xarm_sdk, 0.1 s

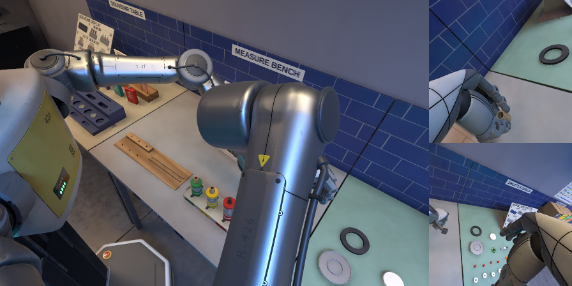R 601 -207 499, 0 0 -100, 100 0 0, 104, tips 9 -10 133, 25 112 135, 7 113 135, -11 113 131. L 795 35 119, 2 0 -100, -99 -17 -2, 11, tips 16 -35 134, 26 -61 135, 6 -64 135, -11 -46 60. Base. Camera 429 -441 892, 12 69 -72, 99 -16 1
right.set_servo_cartesian([600.8, -207.0, 499.2, -179.8, -0.1, 90.0])
right.set_gripper_position(850)
right.move_thumb(8.8, -9.9, 133.1)
right.move_index(24.9, 112.3, 134.9)
right.move_middle(6.5, 112.7, 135.3)
right.move_ring(-11.4, 113.1, 131.3)
left.set_servo_cartesian([794.8, 35.3, 118.7, -179.1, -0.2, -80.3])
left.set_gripper_position(88)
left.move_thumb(16.1, -35.3, 133.5)
left.move_index(26.2, -60.6, 135.4)
left.move_middle(6.3, -63.9, 134.9)
left.move_ring(-10.7, -46.2, 60.1)
base.move(0.0, 0.0, 0.0)

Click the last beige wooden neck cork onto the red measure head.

right.set_servo_cartesian([600.4, -207.0, 499.5, -179.9, 0.0, 90.0])
left.set_servo_cartesian([745.4, 28.9, 143.4, -179.5, -0.6, -88.6])
left.set_gripper_position(1)
left.move_thumb(17.1, -54.6, 126.7)
left.move_index(23.9, -50.2, 131.5)
left.move_middle(5.9, -54.8, 130.8)
left.move_ring(-10.7, -46.0, 60.3)
base.move(0.1, 0.0, 0.0)
